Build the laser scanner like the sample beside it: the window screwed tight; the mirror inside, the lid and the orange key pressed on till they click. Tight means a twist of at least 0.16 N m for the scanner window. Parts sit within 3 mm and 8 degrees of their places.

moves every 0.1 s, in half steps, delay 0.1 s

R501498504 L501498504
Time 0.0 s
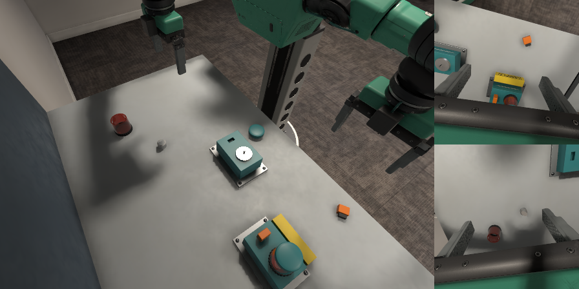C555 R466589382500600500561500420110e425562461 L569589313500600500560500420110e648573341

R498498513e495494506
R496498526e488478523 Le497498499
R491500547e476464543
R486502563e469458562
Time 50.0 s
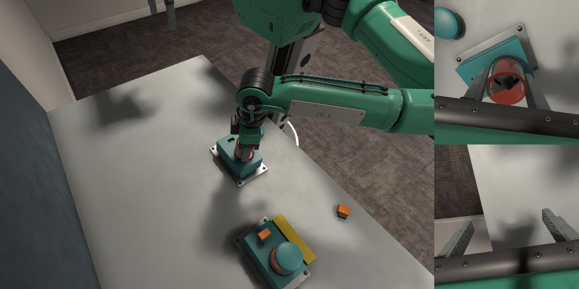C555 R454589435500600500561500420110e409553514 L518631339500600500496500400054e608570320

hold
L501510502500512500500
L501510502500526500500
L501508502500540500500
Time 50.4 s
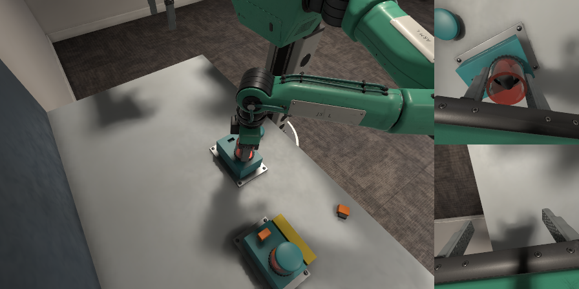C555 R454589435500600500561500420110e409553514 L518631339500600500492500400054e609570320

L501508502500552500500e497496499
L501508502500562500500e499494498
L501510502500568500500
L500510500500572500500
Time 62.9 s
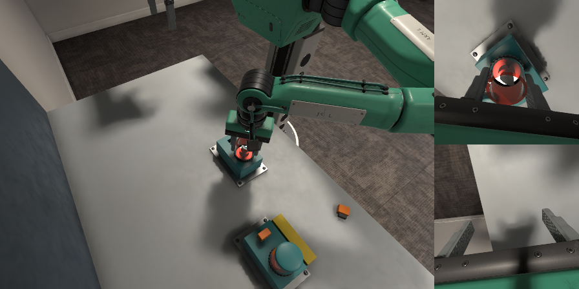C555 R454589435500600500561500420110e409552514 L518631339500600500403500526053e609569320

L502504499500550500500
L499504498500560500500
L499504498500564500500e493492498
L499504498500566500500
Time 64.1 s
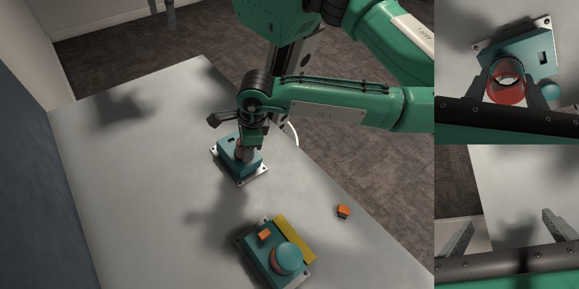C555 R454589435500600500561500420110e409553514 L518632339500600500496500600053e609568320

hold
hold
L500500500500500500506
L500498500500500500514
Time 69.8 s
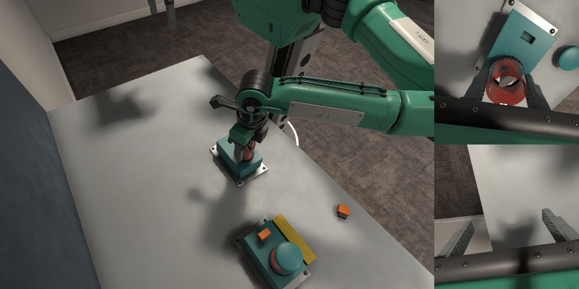C555 R454589435500600500561500420110e409553514 L518632339500600500562500579054e608571320

L500500500501560502500
L501500502501566502500
L503500501500568500500
L503500501500570500500e502496499
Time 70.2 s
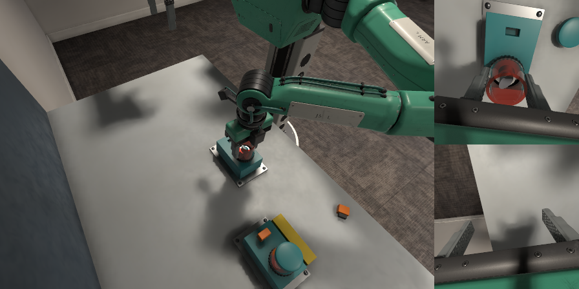C555 R454589435500600500561500420110e409553514 L518632339500600500589500546054e609571320

L503500501500570500500
L503500501500568500500
L503500501500568500500
L503500501500570500500
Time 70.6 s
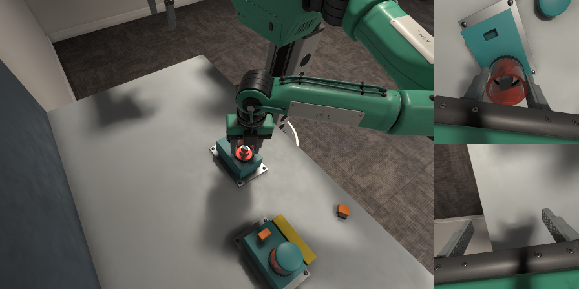C555 R454589435500600500561500420110e409552514 L518632339500600500600500496054e609571320

L503500501500568500500
L501500502500566500500e499496498
L501500502500562500500
L501500502500556500500
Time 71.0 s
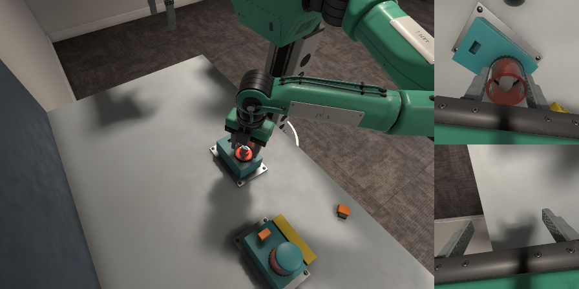C555 R454589435500600500561500420110e409552514 L518632339500600500585500447054e609570320

L501500502500544500500
L502500499500530500500
L502500499500516500500
hold
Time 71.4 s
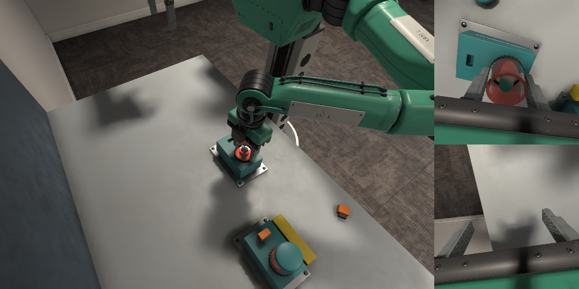C555 R454589435500600500561500420110e409552514 L518632339500600500562500422054e609570320

hold
L501500502500512500500
L501500502500528500500
L501500502500544500500
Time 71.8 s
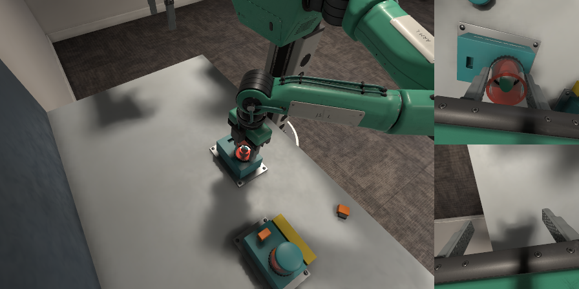C555 R454589435500600500561500420110e409552514 L518632339500600500557500418054e609570320

L501500502500556500500e499496498
L501500502500566500500
L501500502500574500500
L500500500500576500500
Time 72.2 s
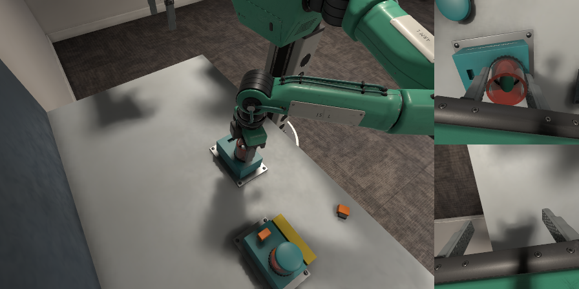C555 R454589435500600500561500420110e409552514 L518632339500600500520500402054e609570320

L500500500500576500500
L500500500500570500500
L500500500500562500500e493492498
L500500500500550500500
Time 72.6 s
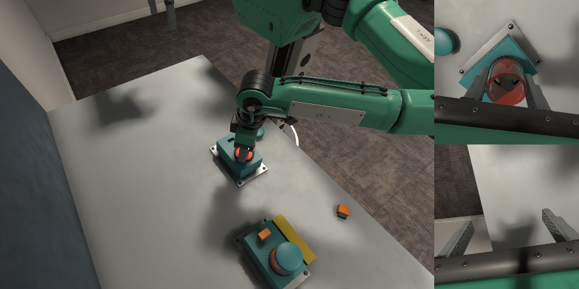C555 R454589435500600500561500420110e409552514 L518632339500600500465500406054e609570320

L500498500500536500500
L500498500500518500500
hold
hold
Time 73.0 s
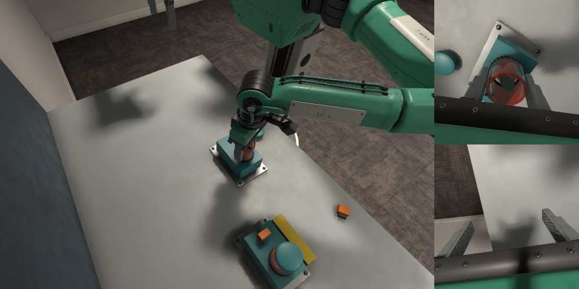C555 R454589435500600500561500420110e409553514 L518632339500600500440500420054e609569320

L500498500500512500500
L501498502500526500500
L501498502500542500500
L499500503500556500500
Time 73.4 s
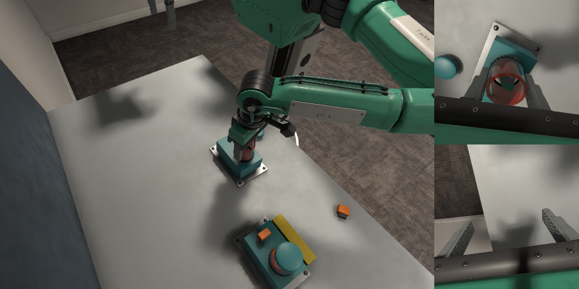C555 R454589435500600500561500420110e409553514 L518632339500600500433500426054e609569320

L499498503500566500500
L499498503500572500500
L499498503500574500500
L501498502500574500500e496494499
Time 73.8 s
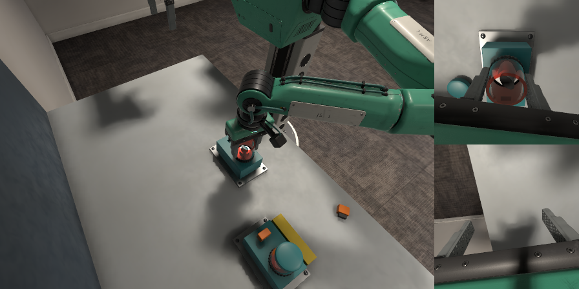C555 R454589435500600500561500420110e409553514 L518632339500600500406500466054e609569320

L501498502500568500500
L501498502500560500500
L501498502500548500500
L501498502500534500500
